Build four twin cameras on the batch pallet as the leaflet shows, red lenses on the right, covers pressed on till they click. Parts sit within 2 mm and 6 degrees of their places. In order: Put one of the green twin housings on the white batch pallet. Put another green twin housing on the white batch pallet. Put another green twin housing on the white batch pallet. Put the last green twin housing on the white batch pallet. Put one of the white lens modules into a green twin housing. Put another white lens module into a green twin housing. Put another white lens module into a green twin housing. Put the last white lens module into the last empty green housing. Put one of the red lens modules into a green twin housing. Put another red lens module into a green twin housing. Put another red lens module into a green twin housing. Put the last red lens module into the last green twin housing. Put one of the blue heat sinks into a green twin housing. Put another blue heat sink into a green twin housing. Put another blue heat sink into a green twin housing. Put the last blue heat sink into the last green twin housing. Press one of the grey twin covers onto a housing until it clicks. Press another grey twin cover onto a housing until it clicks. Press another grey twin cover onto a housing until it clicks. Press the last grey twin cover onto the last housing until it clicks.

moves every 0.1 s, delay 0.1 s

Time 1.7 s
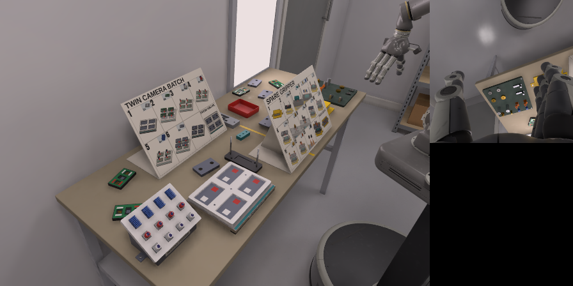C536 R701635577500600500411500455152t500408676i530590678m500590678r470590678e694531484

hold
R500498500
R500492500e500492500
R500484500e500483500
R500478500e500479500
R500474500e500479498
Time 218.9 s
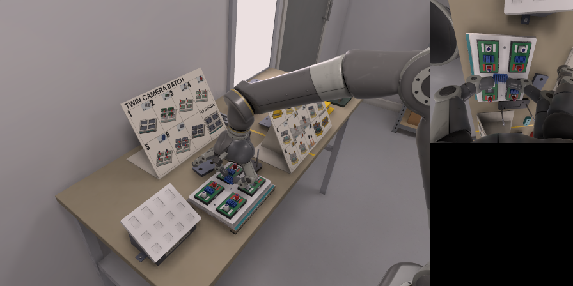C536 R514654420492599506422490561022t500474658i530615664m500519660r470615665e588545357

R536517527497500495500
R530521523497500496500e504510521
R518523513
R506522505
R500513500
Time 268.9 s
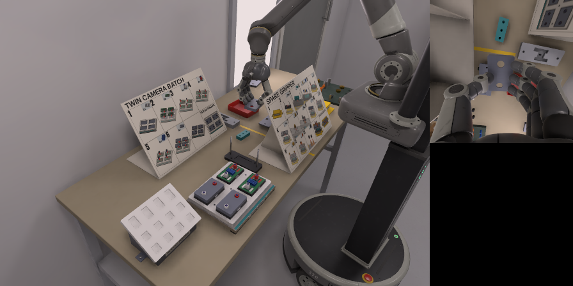C536 R542648537500600500415500553031t500472676i530527678m500527678r470527678e617515534

R483495448499502500500
R483495449
R484495449500502501500
R483495449
R483495448500501500500
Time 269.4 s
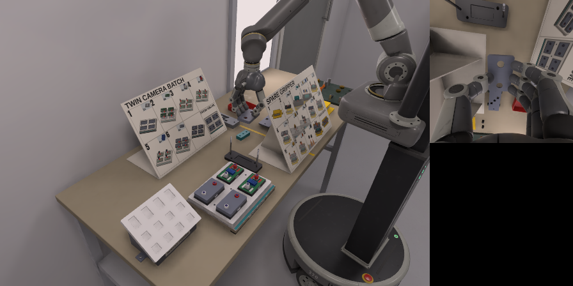C536 R533646508500600500417500556031t500472676i530527678m500527678r470527678e610516523

R483496449499502500500e482509484
R483496449e483510483
R483495449500501501500e482511480
R484495448500501501500
R484496448
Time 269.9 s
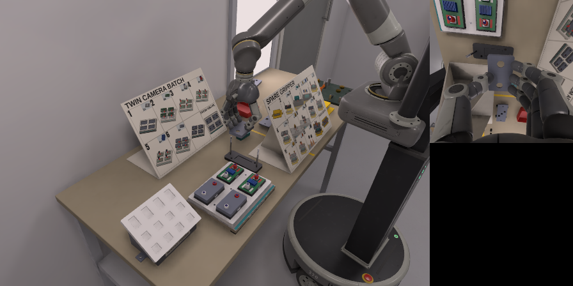C536 R524643480500600500419500558031t500472676i530527678m500527678r470527678e601521512

R483499448499501500500
R483506450499502500500
R485516454
R489529467
R494539482500500501500
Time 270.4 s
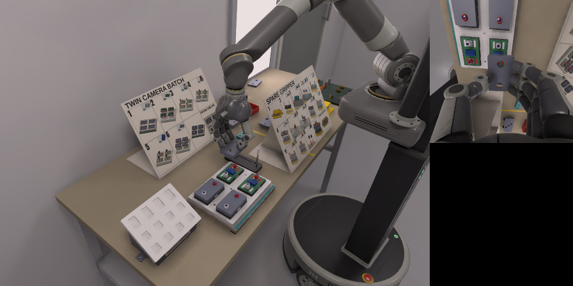C536 R516644454501600500420501560031t500472676i530527678m500527678r470527678e590531498

R498537494
R500528500
R501514501
hold
hold
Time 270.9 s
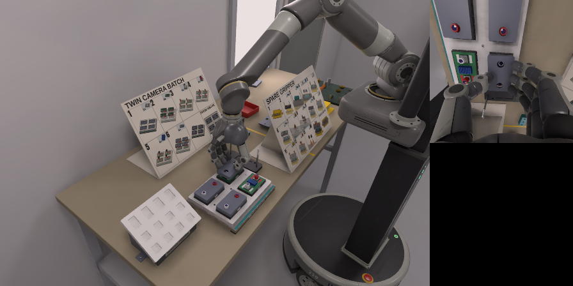C536 R513662447500600500420500560031t500472676i530527678m500527678r470527678e583540494

hold
hold
R500503501
R500506501
R500506501
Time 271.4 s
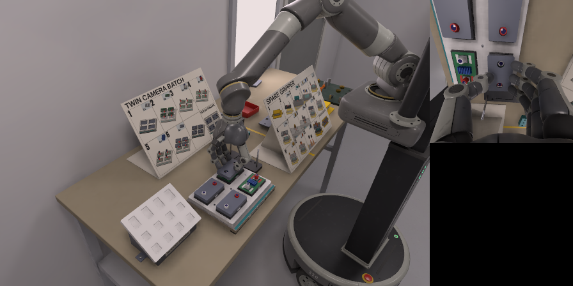C536 R514663447500600500420500560031t500472676i530527678m500527678r470527678e583540494

R500504500
R500502500
hold
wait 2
R500501500
R500503500
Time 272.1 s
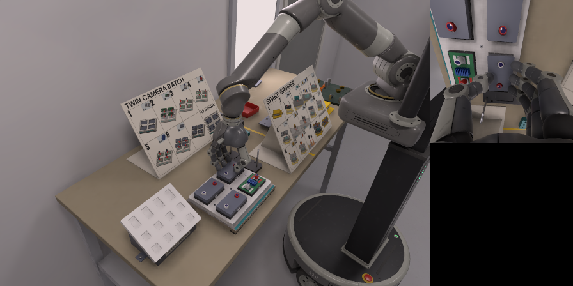C536 R513664447500600500420500560031t500472676i530527678m500527678r470527678e582541494

R500503500
R500503500
R500504500500501500500
R500505500
R500505500500500500500
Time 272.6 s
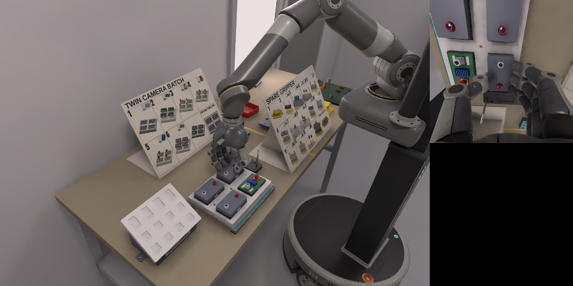C536 R513665447500600500421500561031t500472675i530527677m500527678r470527678e582542493

hold
R500503500
R500500500
R500498500
R500496500
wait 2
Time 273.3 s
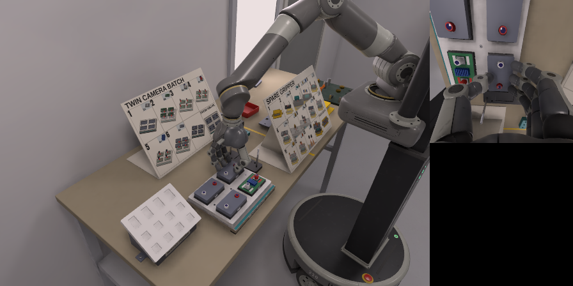C536 R513664447500600500420500561031t500472675i530527678m500527678r470527678e582541493

R500499501
hold
hold
hold
R500501500
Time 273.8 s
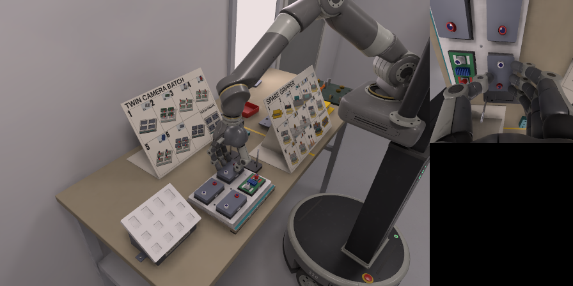C536 R513664447500600500421500561031t500472675i530527678m500527678r470527678e582541493

R501503500
R501503500
R500502500
hold
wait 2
Rt500507498i500498499m500497499r500497499
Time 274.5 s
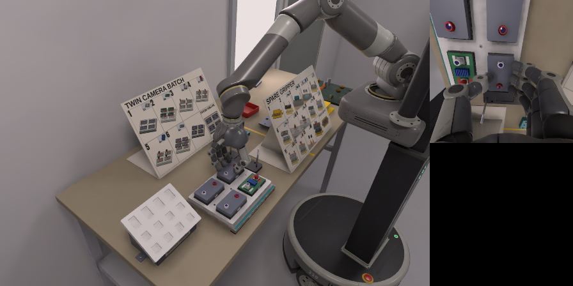C536 R514665447500600500421500561031t500472675i530527677m500527678r470526678e582541493

R500500500t500501499i500502500m500501500r500501500e499501504
Rt500494500i500506500m500506500r500506500
Rt500492500i500507500m500507500r500507500
R500499500t500492501i500505501
Rt500494500
Rt500497500
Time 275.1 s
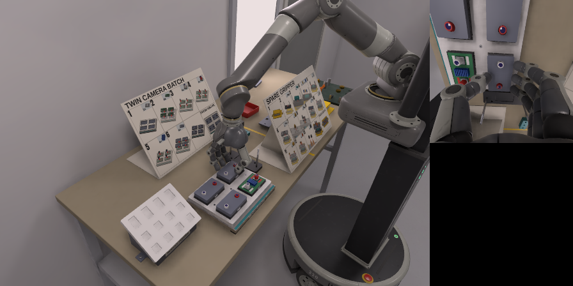C536 R513665447500600500421500561041t500468675i530532677m500532678r470532678e582542494

Rt500499500
R502496505
R505488513
R508478524
R511472535500499500500
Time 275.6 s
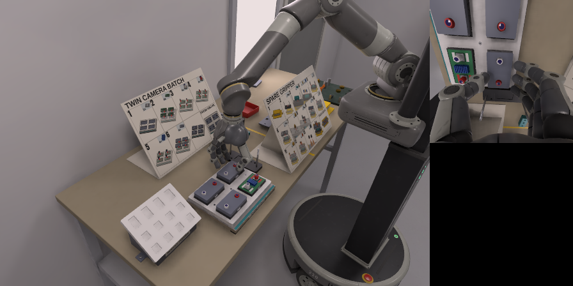C536 R514662450500600500421500561047t500464676i530533678m500534678r470534678e583539496

R512470541
R512473542500499499500
R512478541500499499500
R511482541500499499500
R511485542500499499500
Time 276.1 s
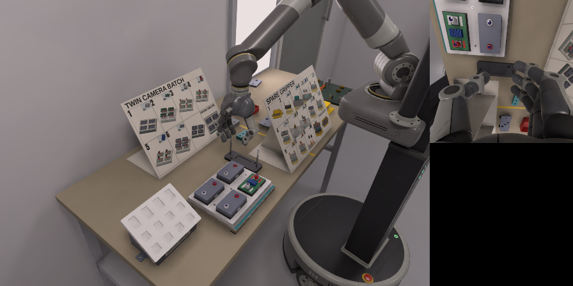C536 R520648471499600500420499559047t500464676i530533678m500534678r470534678e595525508

R511488542
R511491544501499499500
R512492548
R513493551500499499500
R513495552e517493522
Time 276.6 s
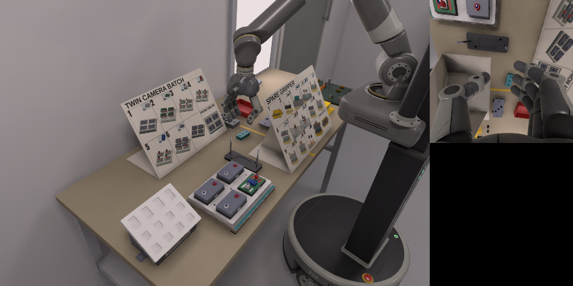C536 R526642495500600500418500558047t500464676i530533678m500534678r470534678e606518518

R513497552500499500500
R513499553500498500500
R513499553
R513500553501499499500
R513501553501499499500
